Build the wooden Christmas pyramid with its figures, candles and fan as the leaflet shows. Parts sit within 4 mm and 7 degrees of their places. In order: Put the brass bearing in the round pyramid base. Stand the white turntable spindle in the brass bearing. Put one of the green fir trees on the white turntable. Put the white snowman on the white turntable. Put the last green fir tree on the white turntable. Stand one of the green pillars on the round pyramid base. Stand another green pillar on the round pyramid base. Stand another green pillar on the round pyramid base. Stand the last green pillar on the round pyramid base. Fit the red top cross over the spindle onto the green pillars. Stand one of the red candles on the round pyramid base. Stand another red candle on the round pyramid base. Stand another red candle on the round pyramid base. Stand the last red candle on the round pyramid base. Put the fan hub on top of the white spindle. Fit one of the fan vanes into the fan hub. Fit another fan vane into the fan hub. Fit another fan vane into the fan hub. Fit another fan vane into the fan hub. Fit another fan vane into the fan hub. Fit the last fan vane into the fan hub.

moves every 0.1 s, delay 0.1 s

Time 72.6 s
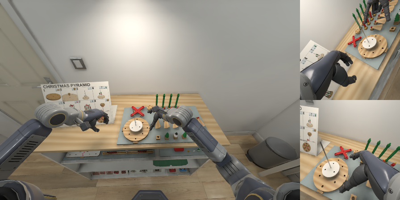C541 R502621342449586499495498600096t515488623i524604625m506606626r490540566l478539559e585619276 L436616328500600500456500410040t515481624i524426625m506426625r490460566l479461559e379589245

hold
hold
R509499497501498498500t500503501i500498501m500498500
R517499495501496496500t500508502i500496501m500496500r500501498l501500499e512496495
R526498492501494495500t500505501i500495500m500495499r501500500l501500500
R533498489501493494500t500506501i500496500m500492500
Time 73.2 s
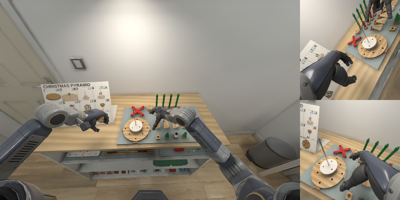C541 R507620340452588498490497600094t515493625i524601626m506604626r490540565l479539559e587618275 L436616327500600500456500410040t515481624i524426625m506426625r490460566l479461559e379589245

R536498489501492493500t500504500i500496500m500495500r500500501l500500501
R536499490501492493500t500508500i500492500m500491500e520493487
R535499490501492493500t500501500i500499500m500499500
R536499490501492492500t500508501i500496500m500495500r500500498l500500498
R536499490501492492500t500504500i500495500m500494500r500500499l500500499
